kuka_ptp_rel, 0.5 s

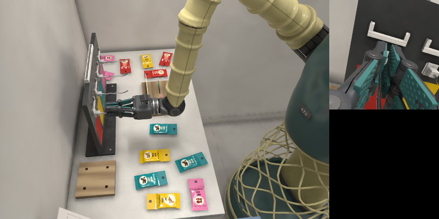R joints 130 1 4 120 13 81 -6, 839 -233 215, 98 -18 0, -18 -98 0, 6. Torso joints 605. Base. Camera 836 439 951, -19 -63 -75, -96 28 0

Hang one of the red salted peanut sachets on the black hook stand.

PTP_REL {A1 0.42, A2 -0.37, A3 0.34, A4 2.37, A5 0.40, A6 2.46, A7 0.33}
GRIP(30.0)
